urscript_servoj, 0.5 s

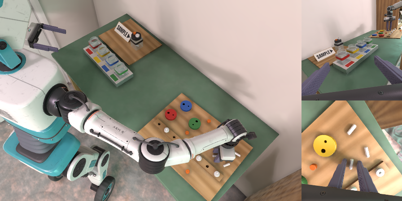R joints 80 101 -94 62 -82 78 -152, 226 -753 21, 0 0 -100, -92 -38 0, 30. L joints 41 81 -66 106 -9 43 -108, 444 202 118, 33 -92 -21, -94 -33 0, 128. Torso joints 356. Base. Camera -199 -640 996, 48 23 -84, 43 -90 0
servoj([1.3967, 1.7607, -1.6422, 1.0821, -1.4238, 1.3688, -2.6583]) # right
rq_move(194) # right
servoj([0.7190, 1.4093, -1.1475, 1.8443, -0.1648, 0.7590, -1.8840]) # left
rq_move(0) # left
set_torso([0.356])
set_base([0.000, 0.000, 0.0000])

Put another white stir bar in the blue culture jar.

servoj([1.3955, 1.7612, -1.6428, 1.0819, -1.4223, 1.3675, -2.6584]) # right
rq_move(219) # right
set_base([0.000, 0.000, 0.0002])
